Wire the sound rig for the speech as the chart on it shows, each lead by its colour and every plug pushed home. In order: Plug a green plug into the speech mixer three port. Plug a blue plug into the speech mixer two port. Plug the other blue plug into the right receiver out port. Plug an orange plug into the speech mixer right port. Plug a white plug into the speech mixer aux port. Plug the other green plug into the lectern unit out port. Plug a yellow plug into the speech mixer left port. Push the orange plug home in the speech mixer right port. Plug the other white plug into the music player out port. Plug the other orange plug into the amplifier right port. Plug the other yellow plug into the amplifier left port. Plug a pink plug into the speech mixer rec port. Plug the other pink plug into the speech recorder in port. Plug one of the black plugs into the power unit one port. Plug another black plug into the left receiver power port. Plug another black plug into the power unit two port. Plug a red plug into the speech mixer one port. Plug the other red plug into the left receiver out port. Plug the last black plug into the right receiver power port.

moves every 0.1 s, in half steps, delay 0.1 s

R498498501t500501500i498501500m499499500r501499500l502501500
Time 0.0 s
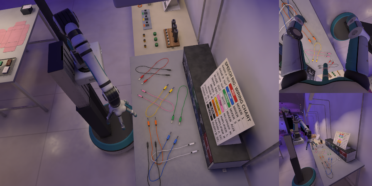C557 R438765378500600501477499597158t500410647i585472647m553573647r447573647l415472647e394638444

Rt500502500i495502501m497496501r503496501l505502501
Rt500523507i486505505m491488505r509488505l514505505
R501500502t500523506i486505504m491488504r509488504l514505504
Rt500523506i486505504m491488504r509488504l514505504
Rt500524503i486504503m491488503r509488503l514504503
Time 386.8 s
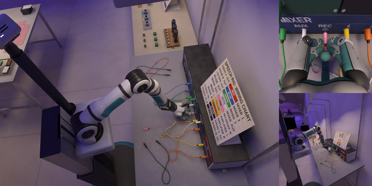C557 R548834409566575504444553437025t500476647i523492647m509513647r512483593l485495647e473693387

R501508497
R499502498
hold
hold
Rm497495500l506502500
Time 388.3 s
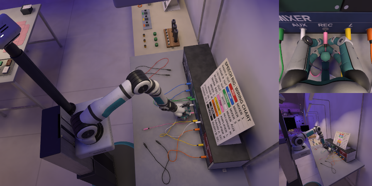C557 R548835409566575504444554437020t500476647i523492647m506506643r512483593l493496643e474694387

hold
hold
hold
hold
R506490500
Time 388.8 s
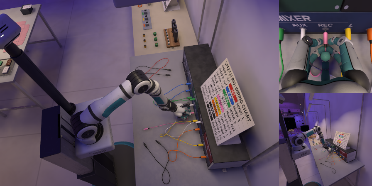C557 R548835409566575504444554437020t500476647i523492647m506506643r512483593l493497643e474694387

R513484501
R517486499
R519494499
R522496500
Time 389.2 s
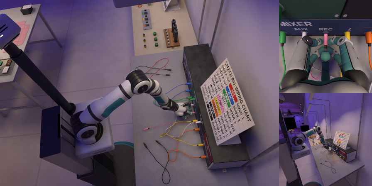C557 R550833410566575504444553437021t500476647i523492647m504509643r512483593l491499643e474693386

R522496502m494489492l512505492
R522496500m494487492l512503492
R522496500m495487492
R517494499
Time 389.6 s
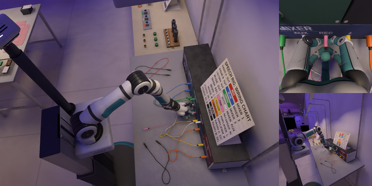C557 R553834410566575504443553437019t500476647i523492647m502507642r512483593l493502641e474695386

R506492498m497490494l510500494
R492490497m497490494l509501494
R483492496
R484494498
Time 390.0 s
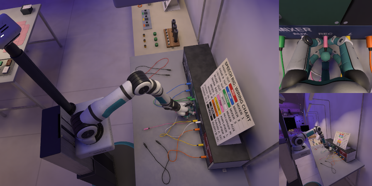C557 R552834410566575504444553437019t500476647i523492647m503506642r512483593l494501641e474694386

hold
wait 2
R497494497
Rm503505500l491494505
Rl490491506
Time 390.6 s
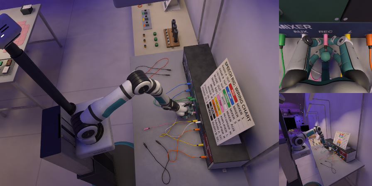C557 R552834410566575504444553437019t500476647i523492647m504505642r512483593l494501641e474694386

Rl490489507
Rm504504500l490492505
Rm505505501l494499502
Rm505506503l497503500
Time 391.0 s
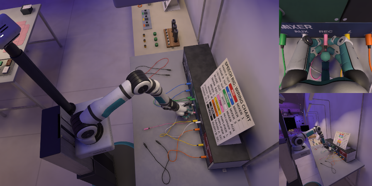C557 R551833410566575504444554437024t500476647i523492647m509511642r512483593l482491648e474693386

Rm502504504l500504499
Rm500501502l501502499
Rm499500502l501501499
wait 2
R495500498
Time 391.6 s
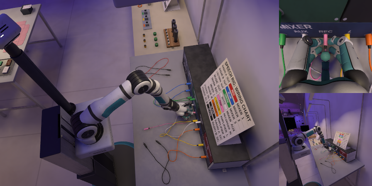C557 R551833410566575504444554437027t500476647i523492647m511515646r512483593l483494647e474693386

R490502498
hold
hold
hold
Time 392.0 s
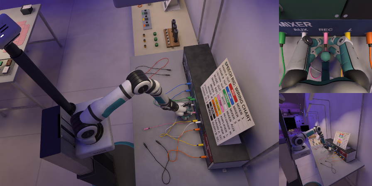C557 R550834410566575504444554437027t500476647i523492647m511515646r512483593l483494647e474693387

Rm494492496l509503497
Rm493491495l511504495
Rm494491495l511504495
Rm494492495l511503494
Rm494492495l510503494
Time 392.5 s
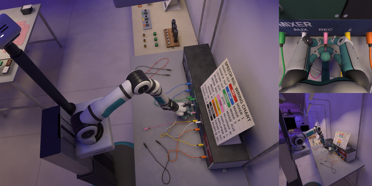C557 R550834410566575504444554437021t500476647i523492647m506507643r512483593l492497643e474693387

hold
Rm494492495l510504494
Rm493492494
hold
Rl511506492
Rl511507492
Rl510508492
Rl510509492
R506496498l510509492
R512494497l510510492
R516494498m493490492
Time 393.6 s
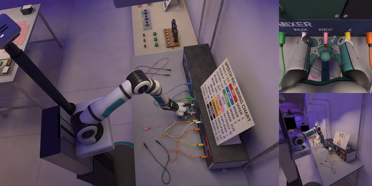C557 R551834410566575504444553437020t500476647i523492647m505508643r512483593l492498643e474693386

R519494499
R522496500l511506492
R522496500m496487492
Rm497485492l512503492
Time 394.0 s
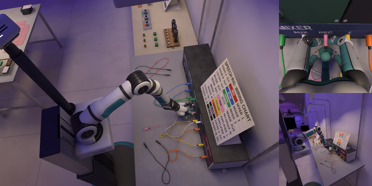C557 R552833410566575504443553437022t500476647i523492647m503511643r512483593l490502643e474694386

hold
R502494499
R490494498
R492496497
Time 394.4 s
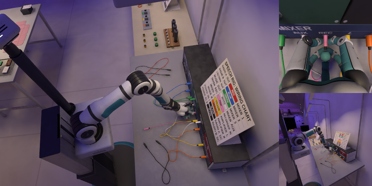C557 R552833410566575504444553437021t500476647i523492647m503510643r512483593l490500643e474693386

R497496497l511506492
Rl511506493
Rm494489492
Rm503505500l494498500
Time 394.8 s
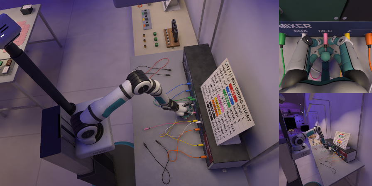C557 R551833409566575504444553437021t500476647i523492647m505508643r512483593l492498643e474693386

hold
Rm503505500
Rm505506502l493497501
Rm504504503l494497503
